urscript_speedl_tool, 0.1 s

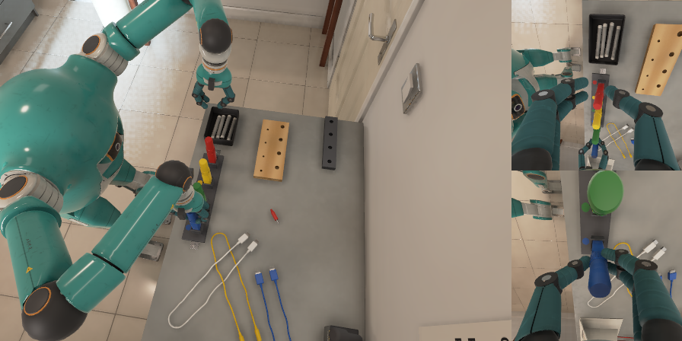R -160 833 297, 0 100 0, 100 0 -4, 15, tips 0 -16 145, 12 14 145, -12 17 145. L -110 725 597, -13 99 2, 98 13 -15, 24, tips 0 21 145, 12 -20 146, -12 -20 146. Base. Camera 948, 1 89 47, 100 -2 0

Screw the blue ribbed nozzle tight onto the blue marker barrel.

speedl(in_tool([0.005, 0.001, 0.001, -0.01, 0.01, 2.13]), a=5) # right
rq_move(254) # right
set_thumb([0.000, 0.000, 0.000]) # right
set_index([0.000, 0.000, 0.000]) # right
set_middle([0.000, 0.000, 0.000]) # right
speedl(in_tool([0.000, 0.000, 0.000, 0.00, 0.00, 0.00]), a=5) # left
rq_move(207) # left
set_thumb([0.000, 0.000, 0.000]) # left
set_index([0.000, 0.000, 0.000]) # left
set_middle([0.000, 0.000, 0.000]) # left
set_base([0.000, 0.000, 0.00])
